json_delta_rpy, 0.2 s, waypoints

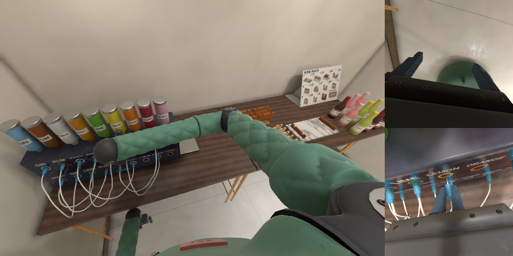R 602 176 1003, 50 0 -87, 1 -100 0, 13. L 439 243 428, 0 0 -100, 0 -100 0, 110. Base. Camera 137 -21 1608, 66 -19 -72, -28 -96 0

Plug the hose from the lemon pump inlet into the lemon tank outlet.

{"right": {"position": {"x": 3.8, "y": 0.2, "z": -0.1}, "grip": 0.00}, "left": {"position": {"x": 0.0, "y": 0.1, "z": -0.1}, "rotation": {"roll": 0.1, "pitch": 0.0, "yaw": 0.0}}}
